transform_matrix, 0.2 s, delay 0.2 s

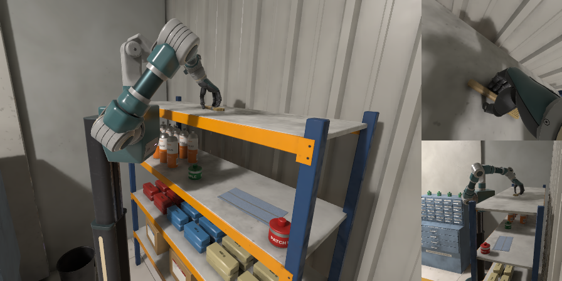R 315 266 1415, 0 0 -100, 81 59 0, 39, tips 15 17 125, 21 71 125, 4 71 125, -13 71 122, -28 75 109. Camera 427 -751 1490, -9 97 -24, 99 10 3
matrix: -0.592 0.806 -0.002 0.315 0.806 0.592 0.004 0.266 0.005 0.001 -1.000 1.415; gripper: 0.039; thumb: 0.015 0.017 0.125; index: 0.021 0.071 0.125; middle: 0.004 0.071 0.125; ring: -0.013 0.071 0.122; little: -0.028 0.075 0.109

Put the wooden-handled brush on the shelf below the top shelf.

matrix: -0.591 0.807 0.003 0.316 0.807 0.591 0.002 0.266 -0.001 0.004 -1.000 1.412; gripper: 0.026; thumb: 0.015 0.023 0.125; index: 0.021 0.064 0.125; middle: 0.004 0.063 0.125; ring: -0.013 0.061 0.122; little: -0.028 0.067 0.109
